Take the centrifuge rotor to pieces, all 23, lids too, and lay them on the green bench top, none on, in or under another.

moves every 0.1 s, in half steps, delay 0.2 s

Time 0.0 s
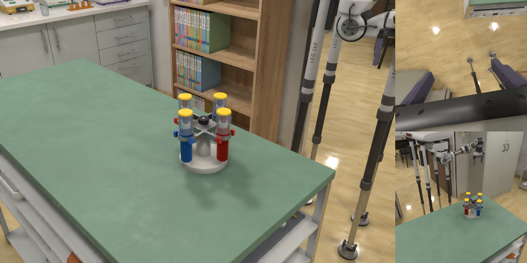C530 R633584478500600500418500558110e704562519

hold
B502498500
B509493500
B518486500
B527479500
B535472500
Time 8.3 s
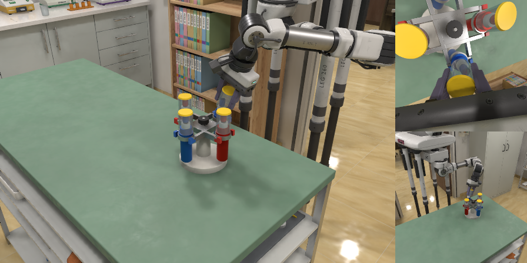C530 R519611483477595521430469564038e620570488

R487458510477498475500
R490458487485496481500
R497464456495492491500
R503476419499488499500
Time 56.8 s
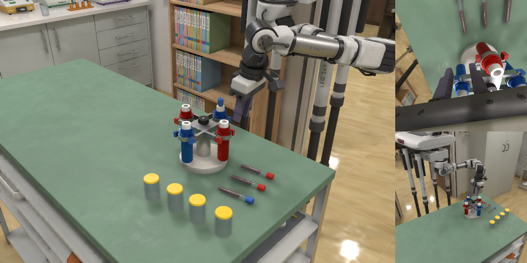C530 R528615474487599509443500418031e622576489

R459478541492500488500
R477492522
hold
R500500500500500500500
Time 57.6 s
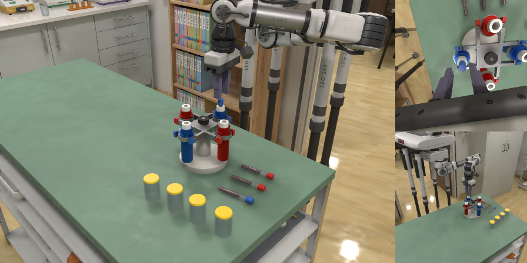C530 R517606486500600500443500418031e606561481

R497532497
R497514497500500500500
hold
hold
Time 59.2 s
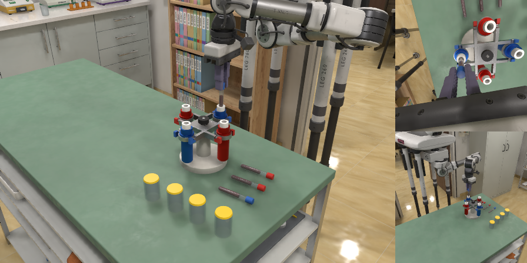C530 R517597485500600500442500418016e606556482

R549494476510500513500e568510537
R565534466512500516500e581552536
R567558464515500519500
R566574462515500522500
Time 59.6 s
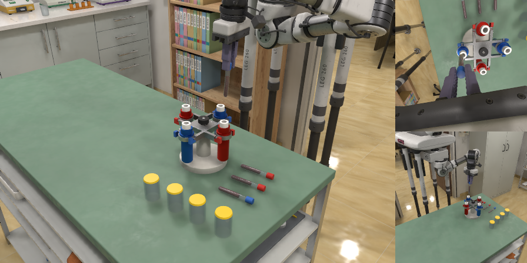C530 R522585483494600504442500418016e613553487

R563580465515500522500
R557584470514500520500
R550586474514500520500
R544592477514500520500
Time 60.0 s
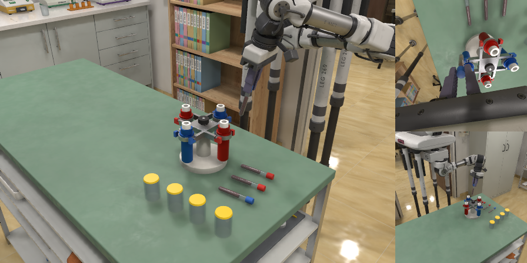C530 R536600475479597515442500418016e629574495

R540594481514500520500
R533594488515500519500
R524590491514500517500
R519578491
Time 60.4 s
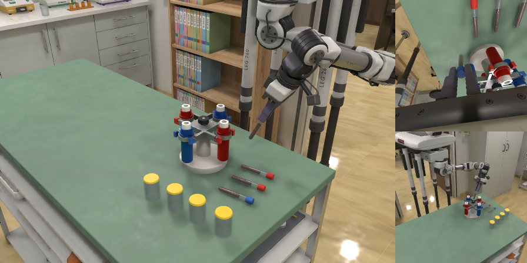C530 R546619470465590525442500418016e637595505

R517564486
R522554485500500500500
R523556484
R523556481
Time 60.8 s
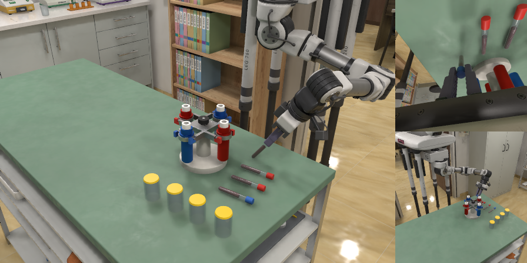C530 R551635468458585530442500418016e638607512

R523552481
R522540485
R516528491499500499514
R509514495499500499512
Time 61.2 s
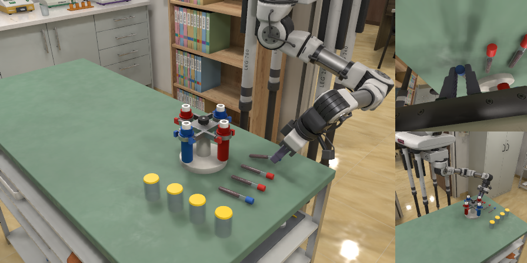C530 R556646464457585531442500419016e637612515

hold
hold
hold
hold
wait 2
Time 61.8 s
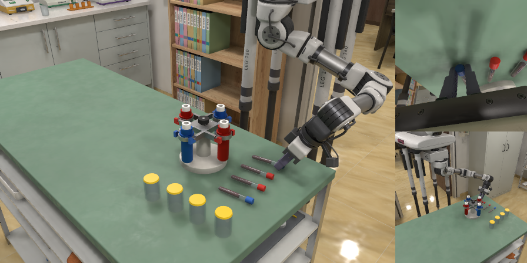C530 R558650463457585531442500419016e637613516

hold
hold
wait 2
R499482499496500496500
R496460496493500490500
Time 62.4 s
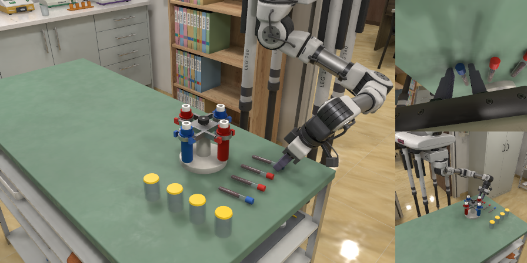C530 R558650463458585531442500419028e638613516

R490432496489500486500
R480412497489500483500
R466408499486500480500
R452414499486500480510
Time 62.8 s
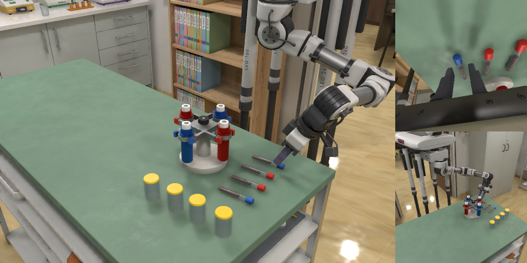C530 R557642462463589526442500419028e638607513

R438422496485500481500
R428428494485500481500
R418436498486500480500
R412442501486500480500
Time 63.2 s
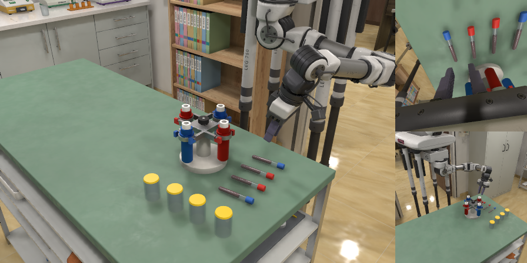C530 R547624462477596517442500418034e634591501

R408452499485500481500
R410464498485500481500e408420444
R428484500488500484500e425422464
R449500502492500488500e444444479
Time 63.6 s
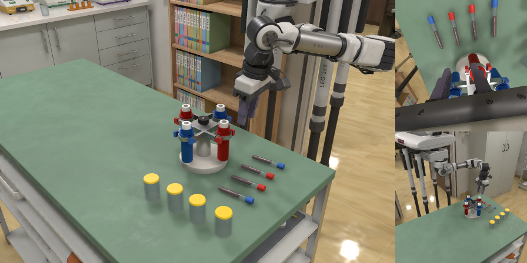C530 R529611461491599507442500418038e618574486

R473504501
R490502501499500499500
hold
hold
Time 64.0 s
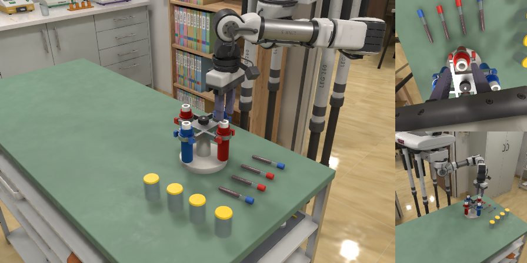C530 R518610461500600501442501418038e605563480

hold
R499520499
R499536499500500500480
R500532500
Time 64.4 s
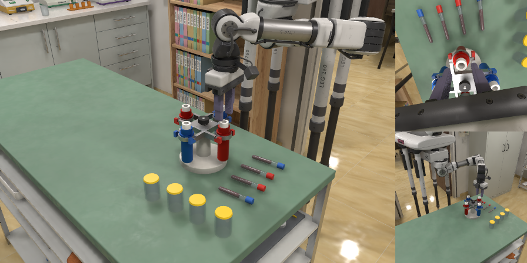C530 R517610462501600500442500418038e605563480

R500516500
R500506500
hold
hold
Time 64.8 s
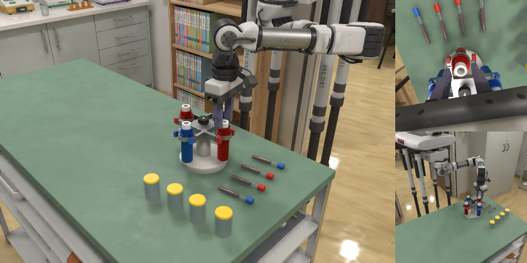C530 R517615461501600500442500418038e605565480

hold
hold
R500500500500500500495
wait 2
R499478499
R497452497
R497420497
